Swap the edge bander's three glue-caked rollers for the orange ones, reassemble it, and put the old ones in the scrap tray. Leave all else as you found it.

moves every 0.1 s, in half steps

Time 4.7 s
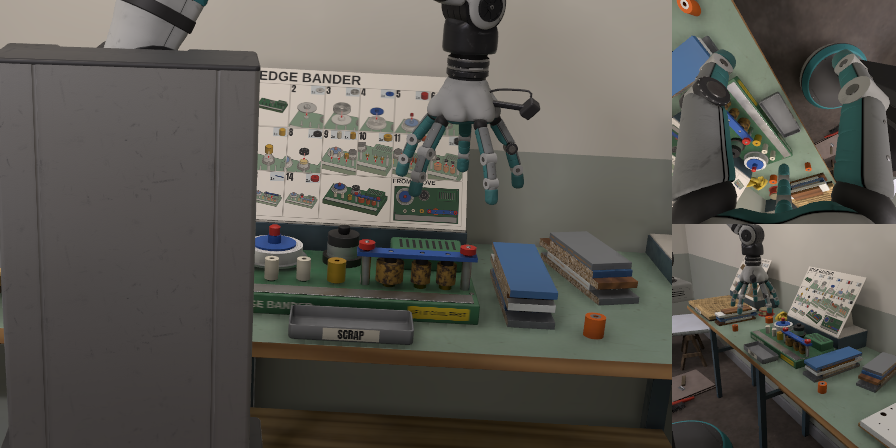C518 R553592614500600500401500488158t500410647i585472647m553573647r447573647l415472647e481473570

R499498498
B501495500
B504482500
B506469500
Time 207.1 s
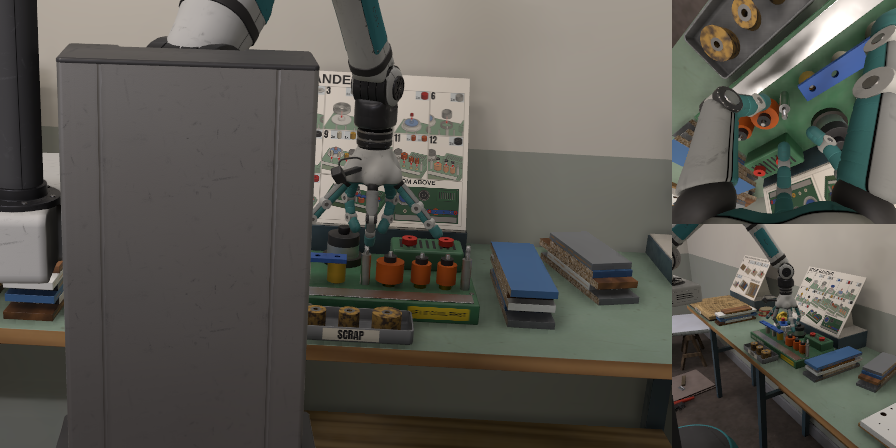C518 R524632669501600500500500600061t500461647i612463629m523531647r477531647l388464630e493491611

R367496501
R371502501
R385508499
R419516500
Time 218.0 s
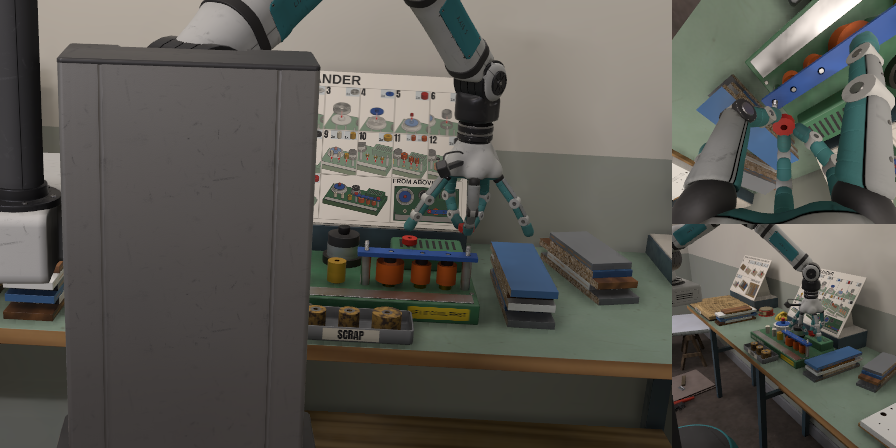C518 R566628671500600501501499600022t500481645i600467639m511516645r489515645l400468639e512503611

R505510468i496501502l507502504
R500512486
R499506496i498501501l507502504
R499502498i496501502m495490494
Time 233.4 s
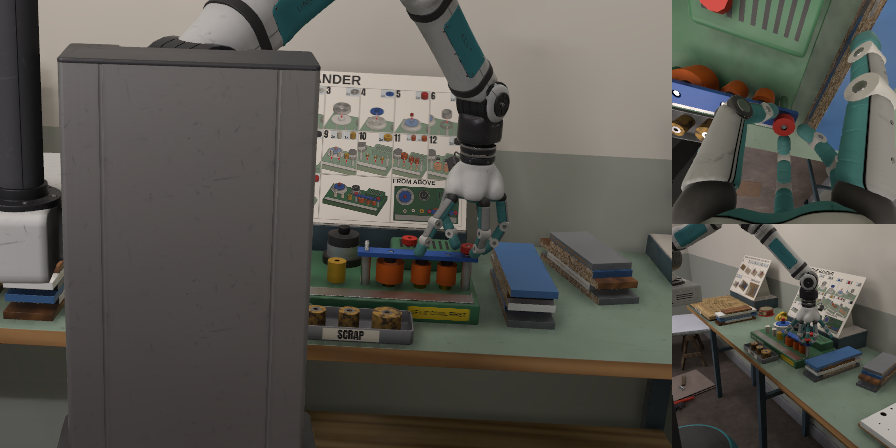C518 R567636668500600500584500446034t500475646i603467638m515520646r485520646l396466636e515506611

R498496497500396500500t500499500i509497492l492498494
R499498498500396500500i507498494l497499497
R499498498500398500500l497499497
R499498498500398500500i502499498
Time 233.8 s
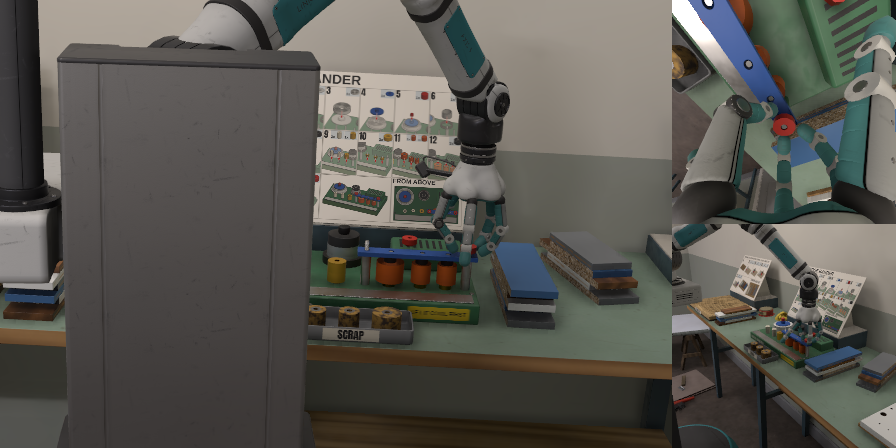C518 R567636668500600500599500513035t500474646i609465633m515521646r485521646l389464631e515506611

R498498497502396499500
R496498498502396499500
R499496498500398500500i504499496
R499498498500398500500
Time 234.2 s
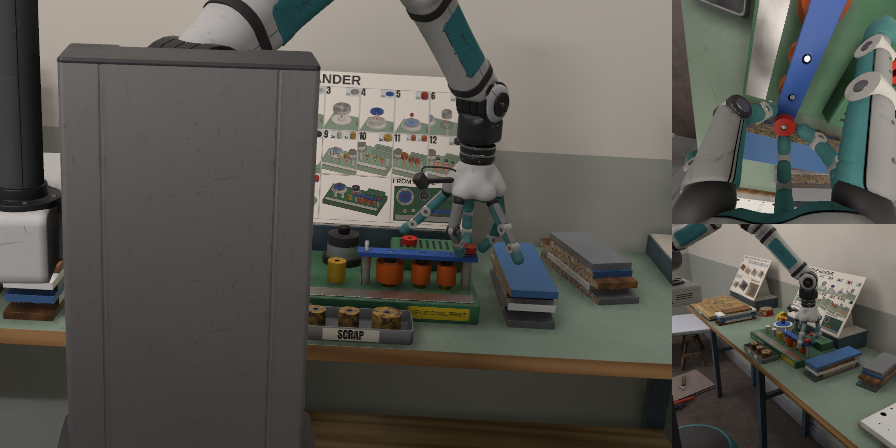C518 R567636668500600500552500586035t500474646i609464633m515521646r485521646l387463629e515506611

R499498498500396500500
R498498497499396498500
R498496497499396498500
R497496499500398500500
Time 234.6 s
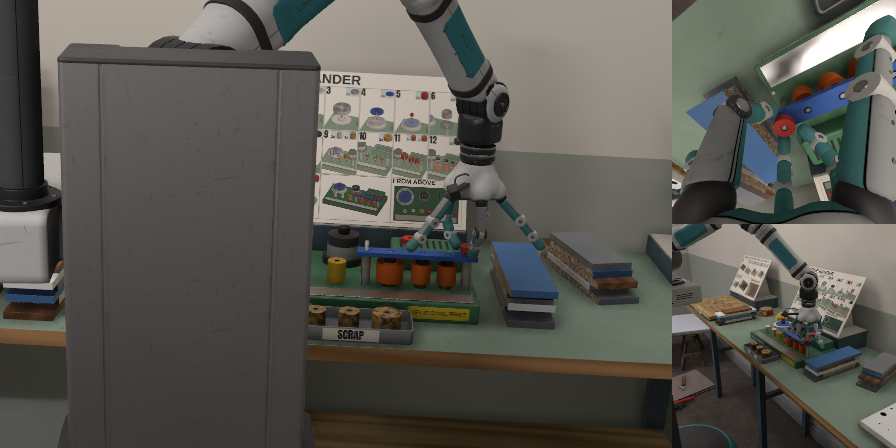C518 R567636668500600500475500597035t500474646i610465632m515521646r485521646l387463629e514506611

R497498499500398500500
R499498498500396500500
R499498498502396499500
R498498497502398499500
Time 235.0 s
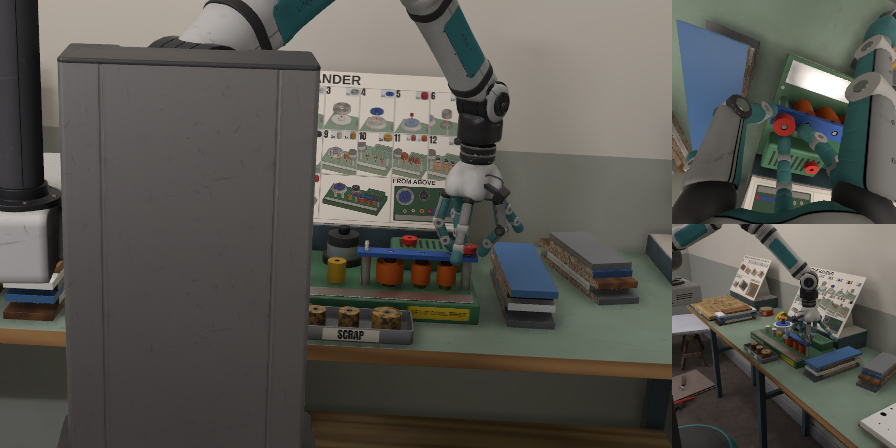C518 R567636668500600500413500550035t500474646i610465632m515521646r485521646l387463629e514506611

R498496497500398500500
R498496497500396500500
R499498498500396500500
R499498498500398500500
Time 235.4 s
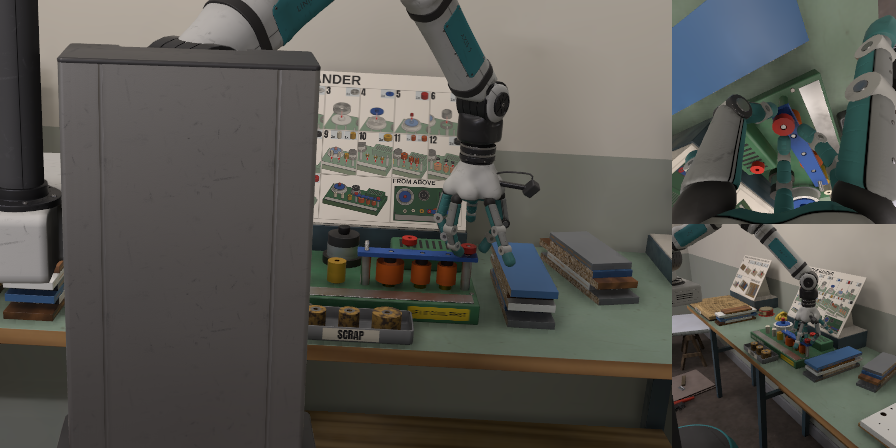C518 R567636668500600500402500482035t500474646i610465632m515521646r485521646l387463629e514506611

R499498498500426500500
R499498498502468499500
hold
R498496497500500500500
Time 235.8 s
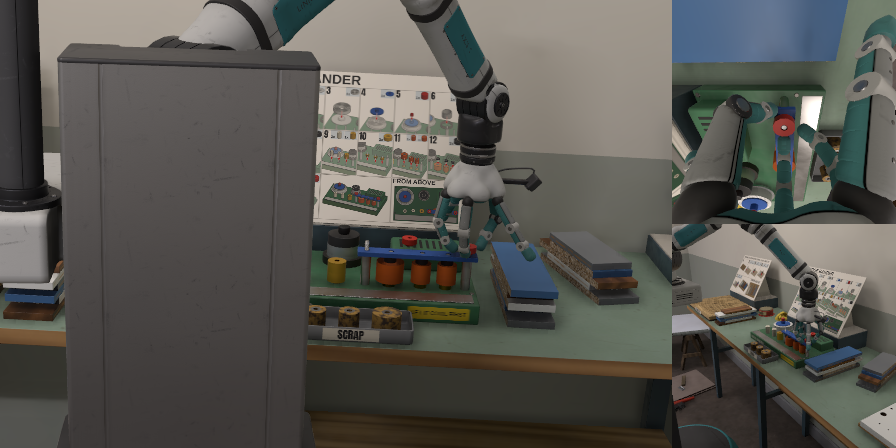C518 R567636668500600500419500442035t500474646i610465632m515521646r485521646l387463629e514506611

hold
hold
Rt500503500m498497500r501498500
Rt500504500m497497500r502497500
Rt500504500m497496500
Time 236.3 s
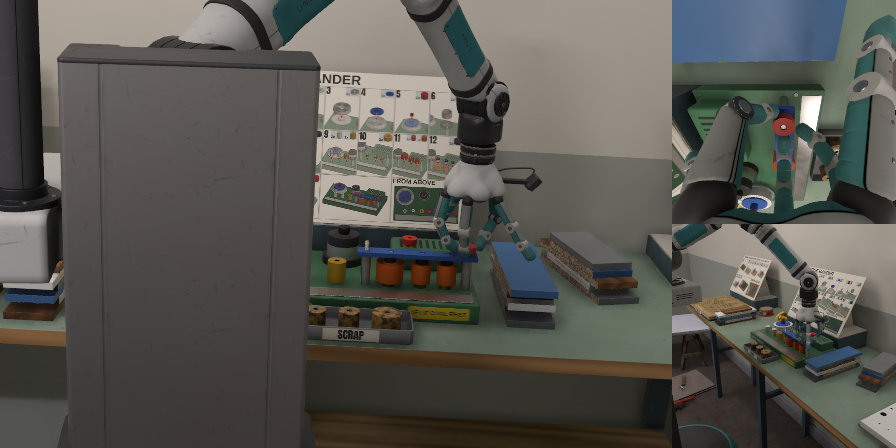C518 R567636668500600500419500442030t500477646i610465632m513519646r486519646l387463629e514506611

R499498498500502500500t500504500m497496500r502497500
R499498498500530500500t500504500m497496500r502497500
R499498498500570500500t500504500r502497500
R499498498500596500500t500502499i503499497m498498499r501499499
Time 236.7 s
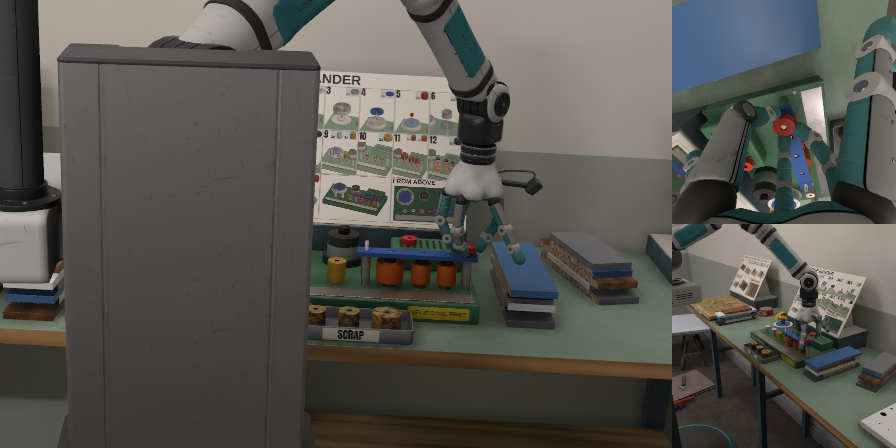C518 R567636668500600500403500474025t500480647i610465632m512516647r488517647l387463629e515506611

R499498498500602500500t500508495i501500499m495494495r504494496l504501504
R498498497500604500500t500513492i498501502m491489492r507489493l506502505
R499498498500604500500t500514492i495502504m491489492r507488493l506502505
R499496498499604498500i494502505m491489493l506502505
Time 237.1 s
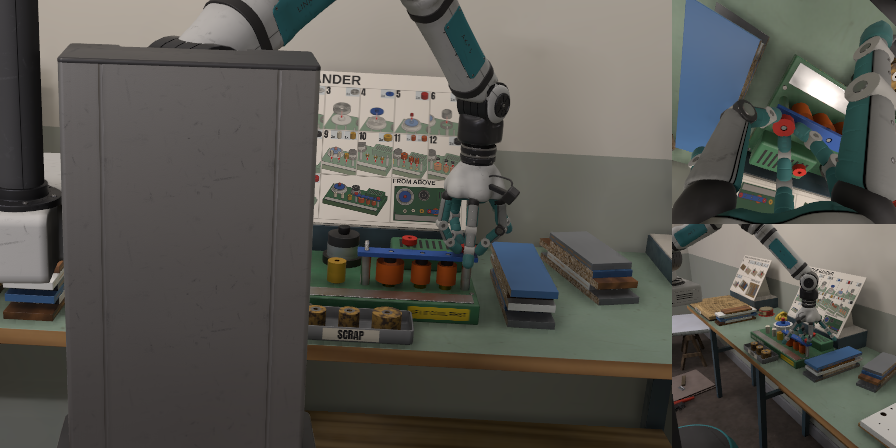C518 R567636668499600500410499543022t500481645i607466635m511515646r489516646l393465634e515507611

R499496498499604498500i494501504l506502505
R499496498502602499500i494501504l506502505
R499496498502602499500l506502504
R499496498500604500500i495502503l505502504
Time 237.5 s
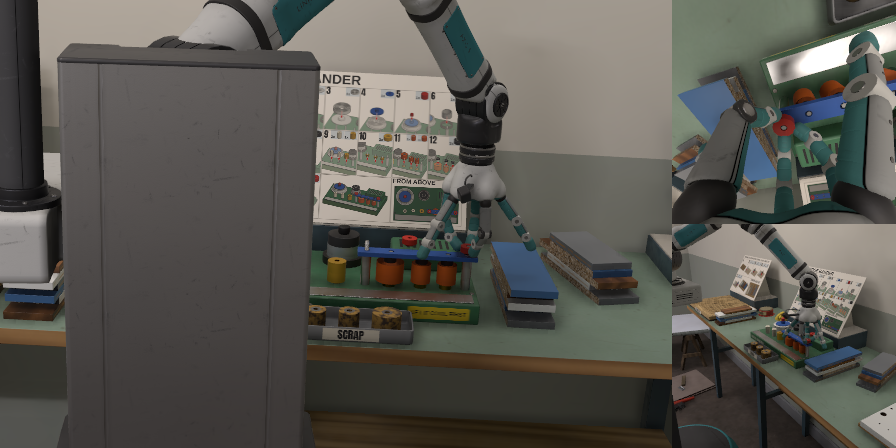C518 R567636668500600500476500597022t500481645i600467640m511515646r489516645l400468640e514506611

R499496498500604500500
R499496498500604500500i496502503l504501503
R498496497500602500500i495502502l501500500
R498496497500602500500
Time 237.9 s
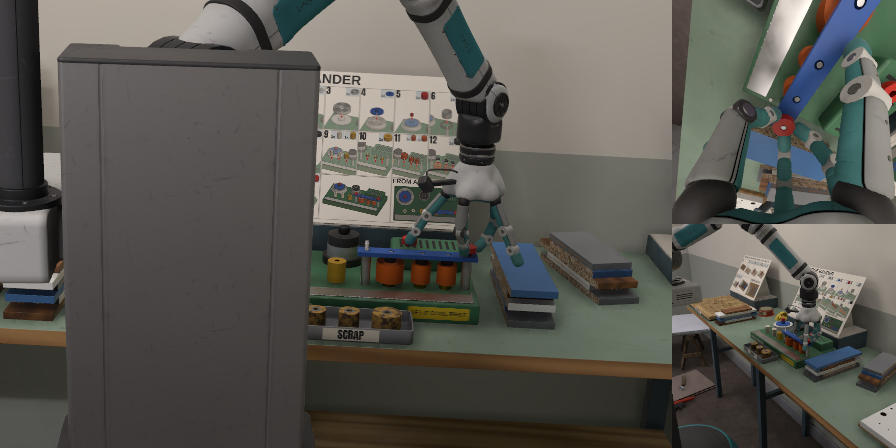C518 R567636668500600500544500590022t500481645i595469643m511515646r489516645l403468642e514507611

R498496497502604499500i498500501l498499498
R498496497502604499500i496501502
R498496497501604502500
R498496497501604502500i497501501
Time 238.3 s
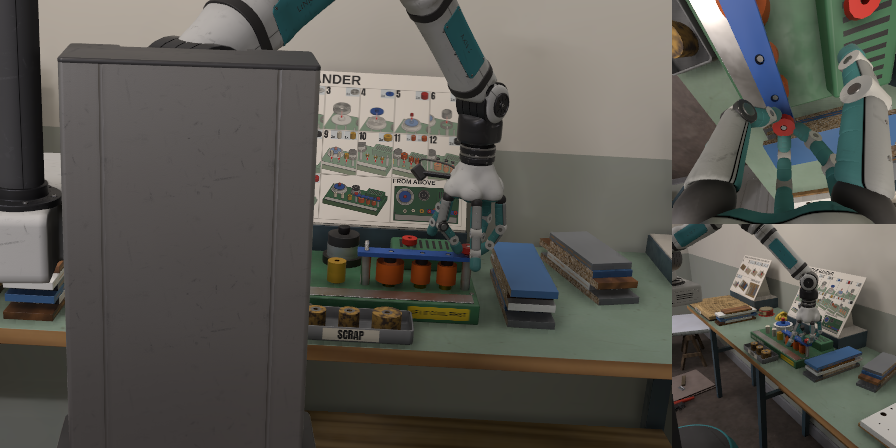C518 R567636668500600500598500521022t500481645i590471645m511515646r489516645l405469643e514506611

R498496497500604500500
R498496497500602500500
R498496497500602500500
R498496497500604500500
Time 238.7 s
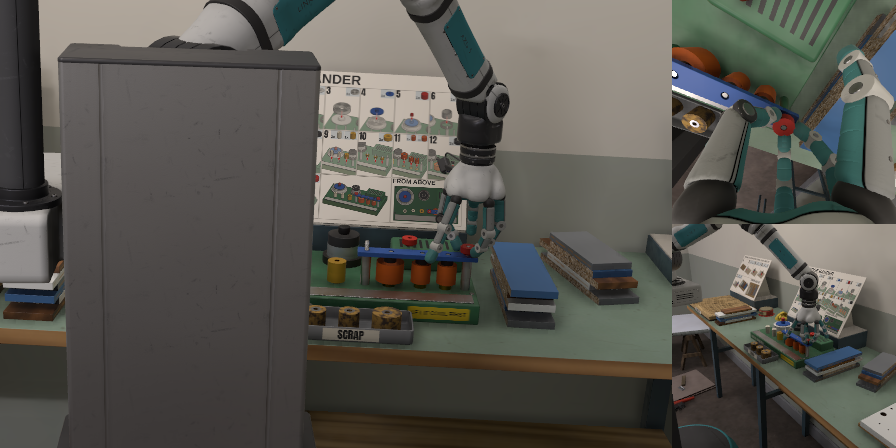C518 R567636668500600500584500445022t500481646i590471645m511515646r489516645l406469643e515506611

R498496497500604500500
R498496497500604500500
R499496498500604500500
R499496498500604500500
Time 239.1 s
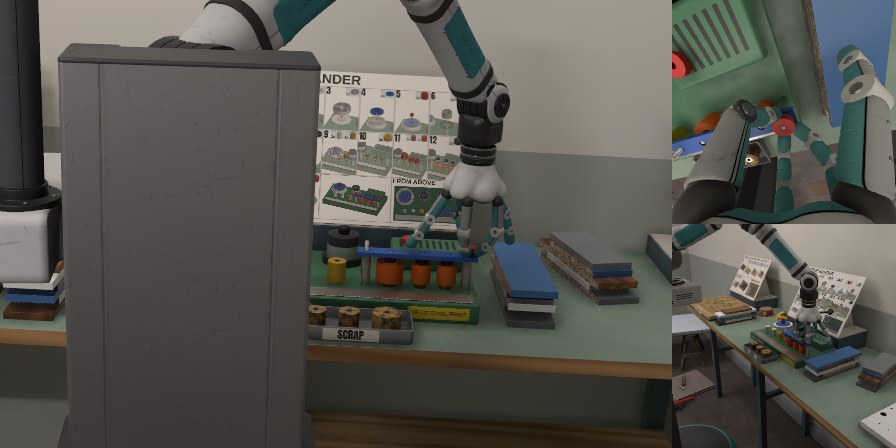C518 R567636668500600500529500404022t500481646i590471645m511515646r489516645l406469643e515507611

R498496497500602500500
R498496497500602500500
R499496498500590500500
R499496498499552498500
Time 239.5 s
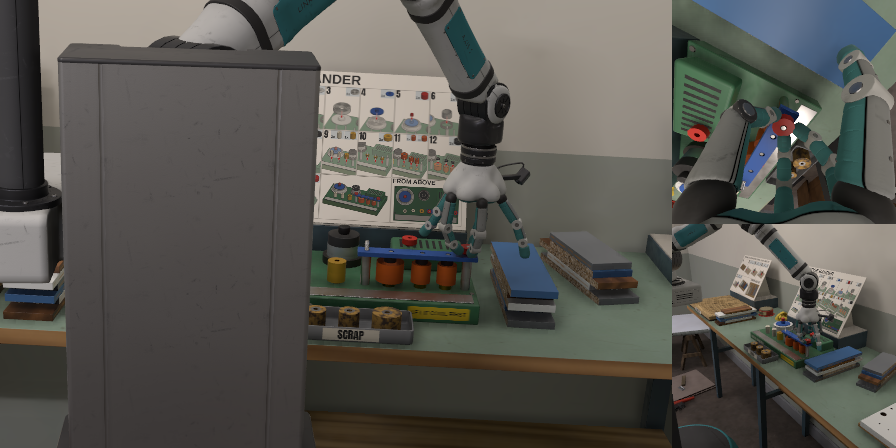C518 R567636668499600500456500410022t500481646i590471645m511515646r489516645l406469643e515507611

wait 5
R497494499
hold
hold
Rt500509495m495492495r504493496l497499498
